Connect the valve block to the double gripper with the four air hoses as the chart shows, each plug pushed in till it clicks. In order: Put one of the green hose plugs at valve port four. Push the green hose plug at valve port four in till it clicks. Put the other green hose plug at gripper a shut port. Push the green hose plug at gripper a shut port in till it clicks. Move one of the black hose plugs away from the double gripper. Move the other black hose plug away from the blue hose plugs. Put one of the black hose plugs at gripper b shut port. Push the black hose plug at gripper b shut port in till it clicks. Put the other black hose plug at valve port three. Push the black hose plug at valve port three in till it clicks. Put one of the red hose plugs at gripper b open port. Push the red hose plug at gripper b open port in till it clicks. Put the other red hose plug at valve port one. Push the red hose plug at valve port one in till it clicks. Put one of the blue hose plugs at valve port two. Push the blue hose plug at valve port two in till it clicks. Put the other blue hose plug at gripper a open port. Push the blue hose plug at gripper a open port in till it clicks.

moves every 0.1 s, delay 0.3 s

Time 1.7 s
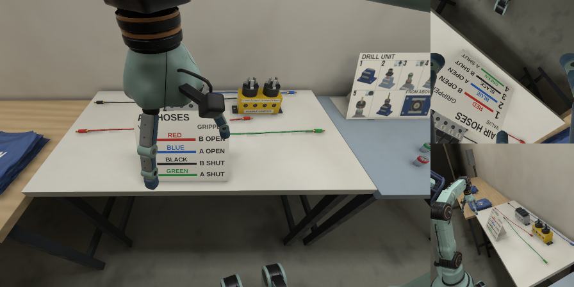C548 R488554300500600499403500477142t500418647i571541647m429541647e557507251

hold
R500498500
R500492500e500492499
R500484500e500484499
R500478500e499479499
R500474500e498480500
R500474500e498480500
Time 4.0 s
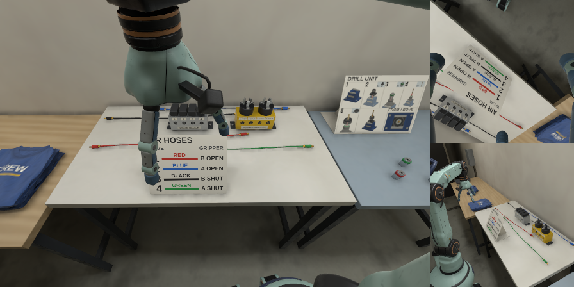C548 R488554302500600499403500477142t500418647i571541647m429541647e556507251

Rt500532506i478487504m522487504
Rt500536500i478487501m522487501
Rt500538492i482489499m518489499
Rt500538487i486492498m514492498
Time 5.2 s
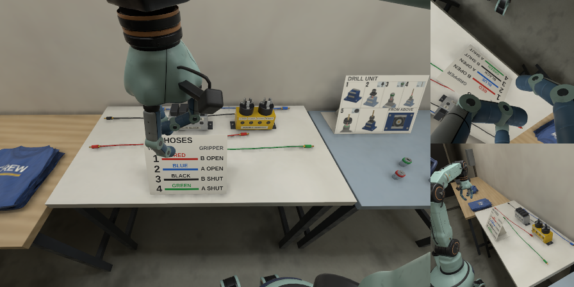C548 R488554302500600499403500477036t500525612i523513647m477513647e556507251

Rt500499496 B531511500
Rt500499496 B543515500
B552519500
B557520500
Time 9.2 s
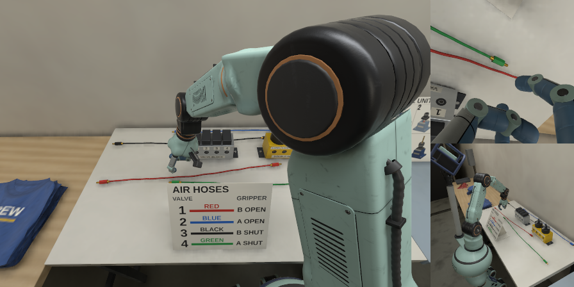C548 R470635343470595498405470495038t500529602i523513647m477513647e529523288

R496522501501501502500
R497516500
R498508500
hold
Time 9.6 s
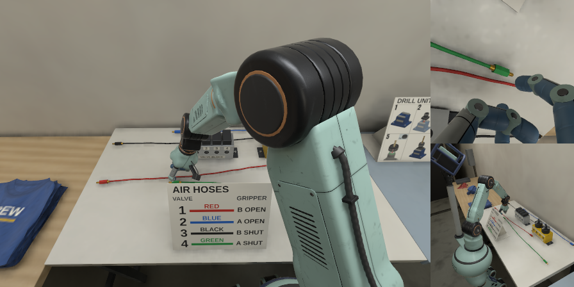C548 R468649344466594499406466498038t500529602i523513647m477513647e525529294

hold
hold
R500507499
R499515498
R499519498
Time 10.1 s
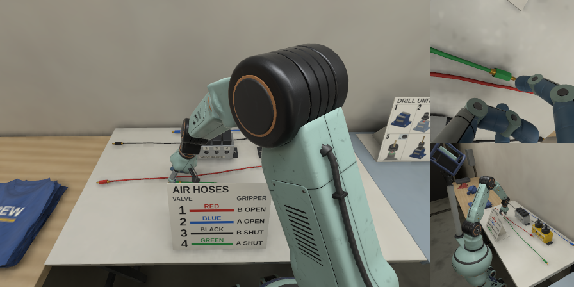C548 R467651344466594500406466498038t500529602i523513647m477513647e524530295

R499519498
R499516499
R500513500
R500509500
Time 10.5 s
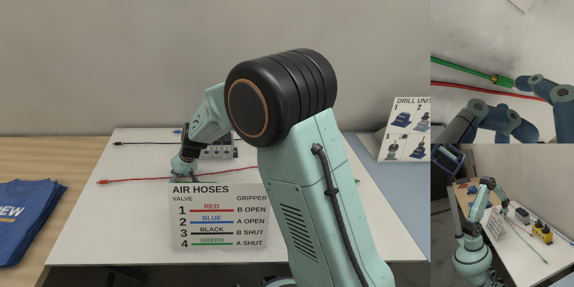C548 R467657343466594499406466498038t500529602i523513647m477513647e521534298

R500507500
R500504502
R500502504
hold
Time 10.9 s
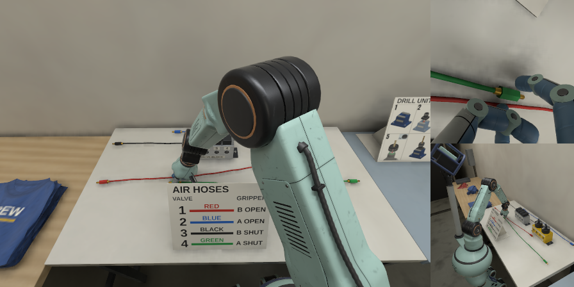C548 R467662343466594500406466498038t500529602i523513647m477513647e520536300

hold
hold
hold
Ri492495500m509494500
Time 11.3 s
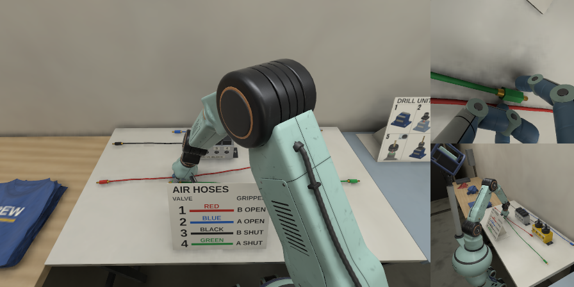C548 R467663344466594500406466498038t500529602i523513647m478513646e520537301

Ri486492496m514491495
Ri483490492m517490492
Ri483490490m517491490
Ri483492489m517492489
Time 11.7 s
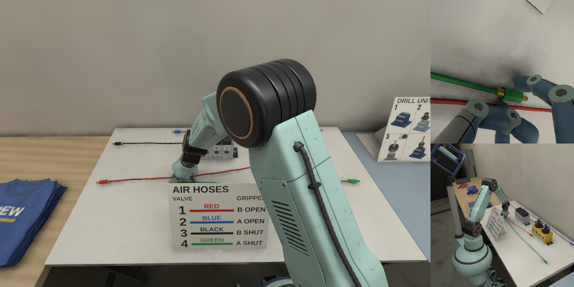C548 R467663344466594500406466498028t500529602i517510646m484509646e520537301

Ri483494489m518495489
Ri481497489m518497489
Rm518499490
Rt500499499
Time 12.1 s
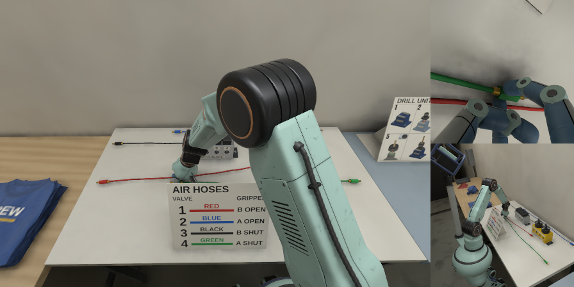C548 R467663344466594500406466498019t500529602i512502642m488502642e520537301

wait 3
R500496500
R500491500
R500486500
R500482500
R500477500
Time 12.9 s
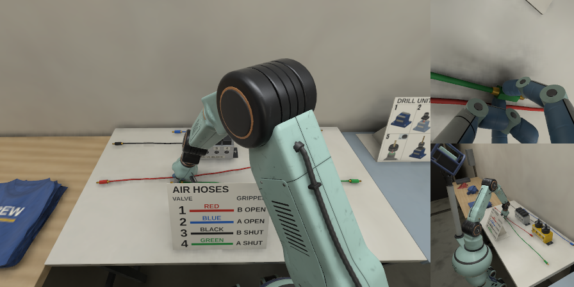C548 R467662344466594500406466498018t500528601i512502642m488502642e520536300

R500474500
R500483500
hold
hold
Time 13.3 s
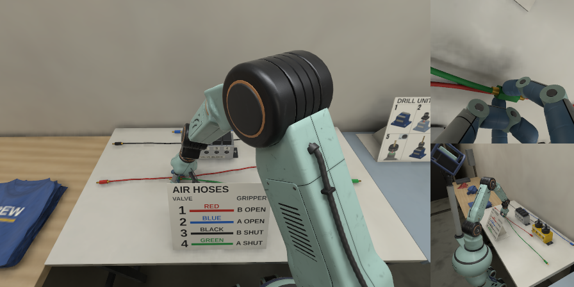C548 R467653344466594500406466498018t500528601i512502642m488502642e523531296

hold
hold
R502491502499501500500
R504482504499503500500
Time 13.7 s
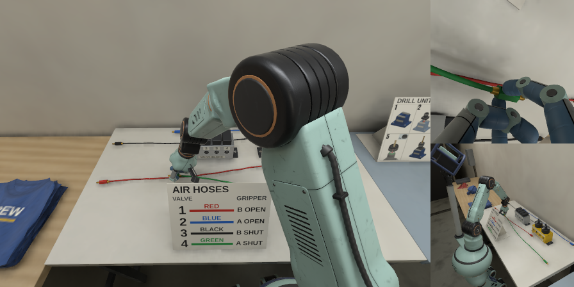C548 R467651344466594500406466498018t500528601i512502642m488502642e524530295

R506474505500509501500
R507470505500515502500
R507468505501517503500
R508469505501517505500
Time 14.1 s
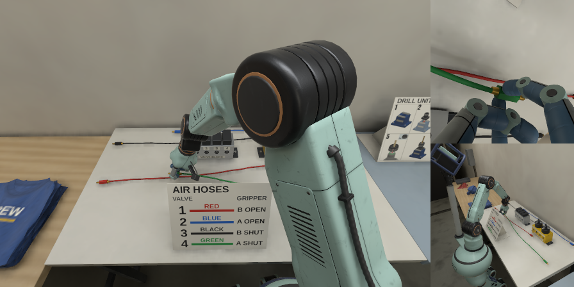C548 R468646345466594500406466502018t500528601i512502642m488502642e526527292

R509469505502517506500
R510470504502516506500
R512470502502516506500
R516472499502517506500
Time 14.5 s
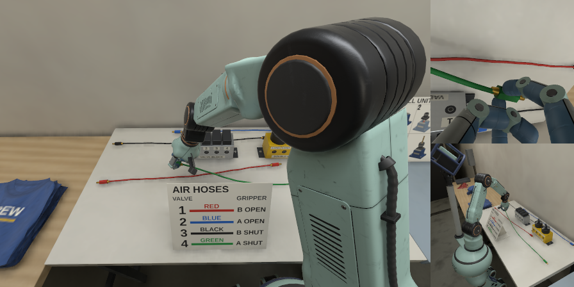C548 R471632348461592511412460525018t500528601i512502642m488502642e533519284

R522482493502517503500
R527491487501518501500
R530498486500518500500
R531502489499518499500
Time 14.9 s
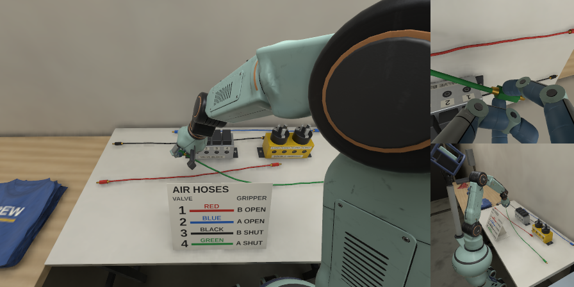C548 R477620349458588524424452544018t500528601i512502642m488502642e541513273

R530505500499518499500
R528507511498518499500
R526513516497518498500
R523518516496518497500
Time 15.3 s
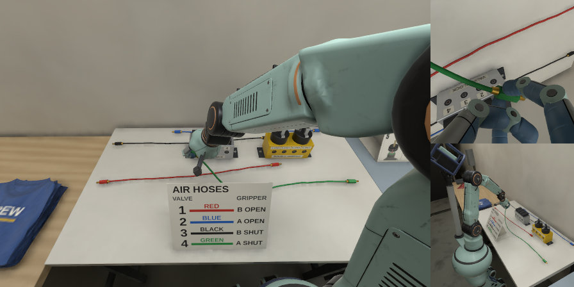C548 R490619344466588534439452563018t500528601i512502642m488502642e546510265

R519522514495518496500
R517525511494517497500
R516527510494517497500
R516528509494517497500
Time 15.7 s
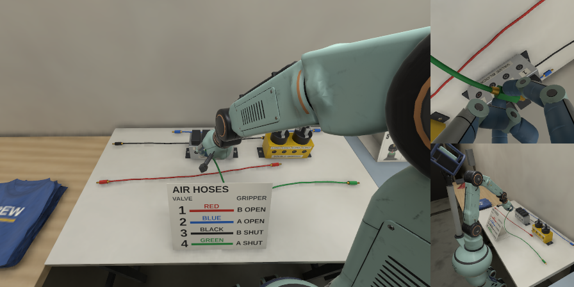C548 R501626350478590537456457579018t500528601i512502642m488502642e544512271

R515528508494518498500
R515529508495518499500
R514527507497516500500
R513525506499514500500
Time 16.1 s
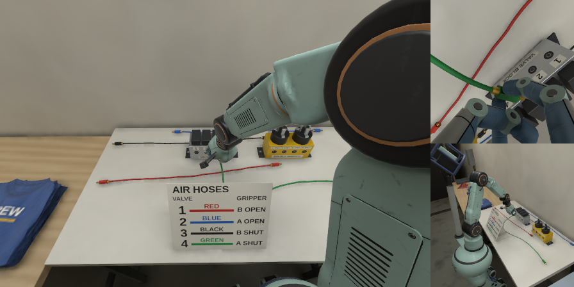C548 R509637355491594532476467591018t500528601i512503642m488502642e540517281

R510519504500509500500
R508514503500504500500
R504507501
hold
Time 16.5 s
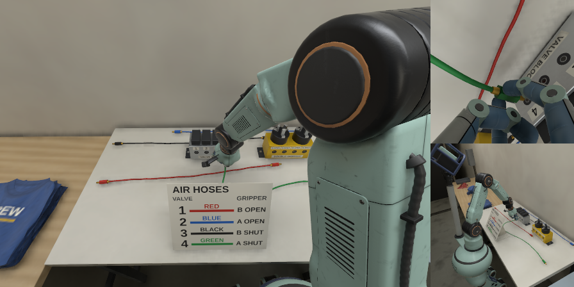C548 R515649358499596530498470595018t500528601i512503642m488502642e537522290

R500500500
hold
R500500501
R501500507500498500500
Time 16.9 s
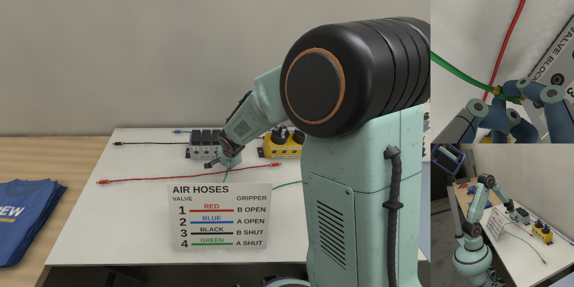C548 R516651358499595530499470595018t500528601i512503642m488502642e537523291

R502501514501497500500
R501501515501497500500
R500500512500497499500
R500500506
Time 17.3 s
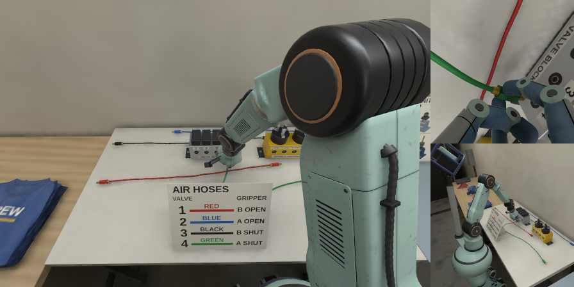C548 R516652361498595530497470595018t500528601i512503642m488502642e537524293

R500500502
hold
hold
R500500501
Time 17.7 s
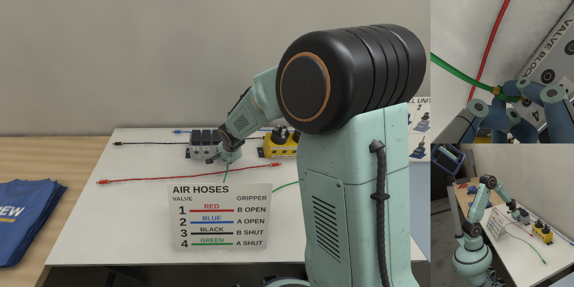C548 R516652364498595530494470595018t500528601i512503642m488502642e537525295

R500500502500501501500
R500500504
R500500504500501500500
R500500504
R500500504
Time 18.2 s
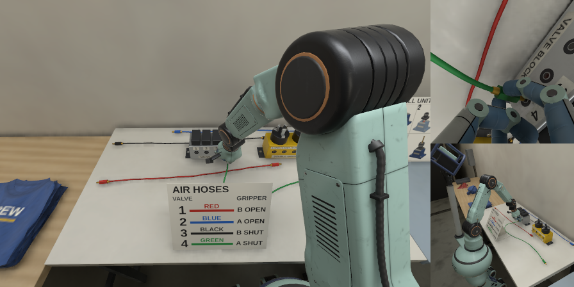C548 R516652365498595530496470595018t500528601i512503642m488502642e537525295

R500500504
R500500504
R500500505
R500500505
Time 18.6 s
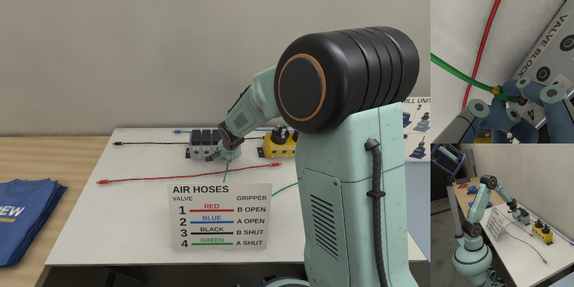C548 R516652367498595530496470595018t500528601i512502642m488501642e537526296

R500500506
R501500506
R500500505501500500500
R500500503
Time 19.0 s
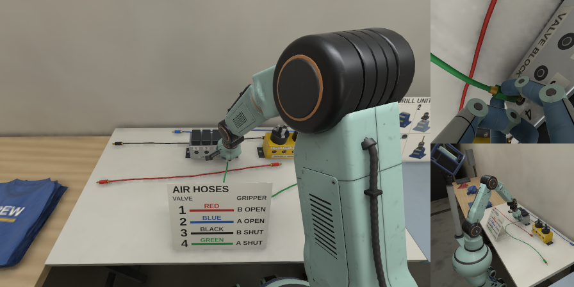C548 R516652368498595530496470595018t500528601i512500641m488499641e537527297

R500499501
R500499500
R500500500
hold
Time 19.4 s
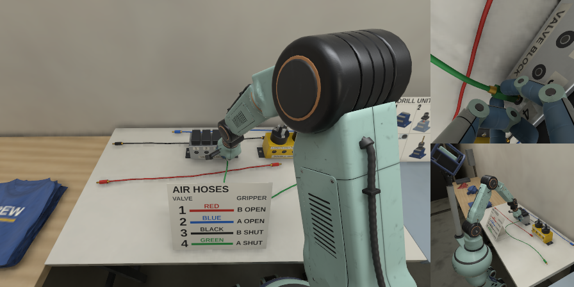C548 R516652369499595530496470595018t500528601i512499641m488499641e537527297

hold
Rt500501501i508505499m492505499
Ri508504499
Ri508504498m492504498
Ri508504498m490505500
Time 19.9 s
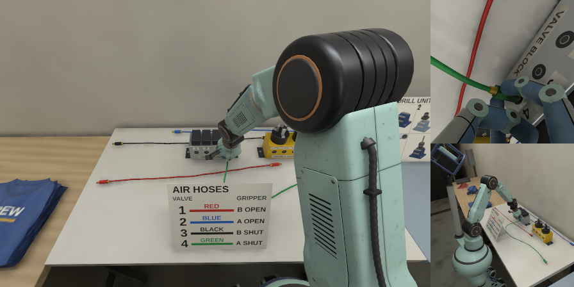C548 R516652368498595530496470595018t500528601i512500641m488499641e537526297

Rt500499499i506507503m494507504
Rt500499498i500505504m500505504
Ri495503504m504503504
Ri496501503m504502503
